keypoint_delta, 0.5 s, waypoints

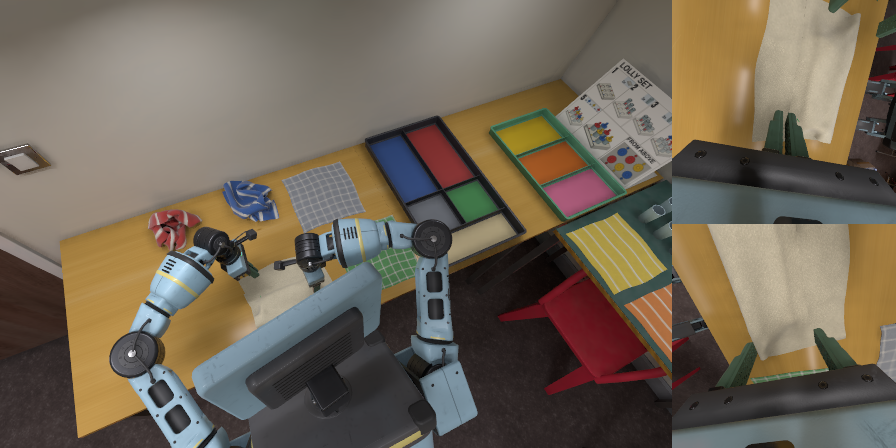R -37 1037 357, 0 100 0, -41 0 91, 80. L -214 1044 369, 40 91 -9, 36 -25 -90, 5. Base. Camera 1943, 4 89 46, 100 -4 0

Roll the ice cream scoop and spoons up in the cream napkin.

R450522461511500475488500526 L513536524528487512526489520 B500500500
